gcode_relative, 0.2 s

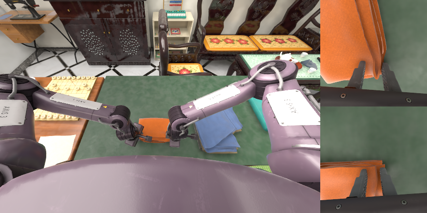R 304 -65 783, 14 0 -99, -99 4 -14, 23. L 309 132 781, 20 -7 -98, -92 34 -21, 30. Base. Head 2 58. Camera 124 3 1413, 53 2 -85, 4 -100 0

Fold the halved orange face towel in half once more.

T1 G91 G1 X-0.4 Y0.3 Z0.6 A0.0 B-0.3 C0.0 S13.4
T2 G91 G1 X-0.7 Y0.2 Z0.2 A-0.1 B-0.2 C0.0 S29.4
